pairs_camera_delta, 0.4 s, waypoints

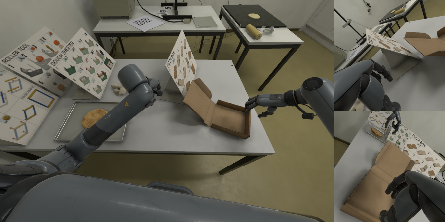R 432 11 627, -3 56 83, -87 -42 25, 38, tips 17 19 123, 26 74 125, 6 74 124, -15 74 121. L -61 -65 610, 0 58 82, -29 78 -55, 33, tips 17 -13 124, 27 -80 125, 6 -44 75, -13 -41 66. Base. Camera 1363, 0 -58 -82

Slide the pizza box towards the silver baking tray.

R: position x=+16 y=+30 z=+37 rotation rx=-0.3 ry=-2.8 rz=-4.3 grip=-1 thumb thumb_x=+0 thumb_y=+0 thumb_z=+0 index index_x=+0 index_y=+0 index_z=+0 middle middle_x=+0 middle_y=+0 middle_z=+0 ring ring_x=+0 ring_y=+0 ring_z=+0 | L: position x=+0 y=+0 z=+0 index index_x=+0 index_y=+0 index_z=+0 middle middle_x=+0 middle_y=+0 middle_z=+0 ring ring_x=+0 ring_y=+0 ring_z=+0 | base forward=+0 left=+0 turn_left=+0.0
